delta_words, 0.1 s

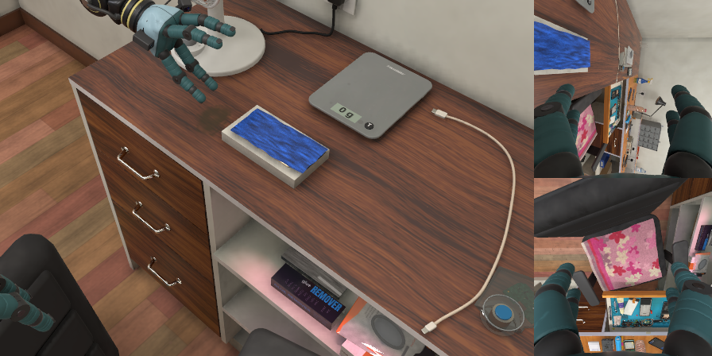R -257 480 203, 0 100 0, 67 0 75, 112, tips 19 -66 131, 19 66 131, -19 66 131, -19 -66 131. L -83 587 743, 82 31 -48, 27 -95 -15, 112, tips 18 66 131, 19 -66 131, -19 -66 131, -19 66 131. Camera 786, 1 76 65, 100 -1 0

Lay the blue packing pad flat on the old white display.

done
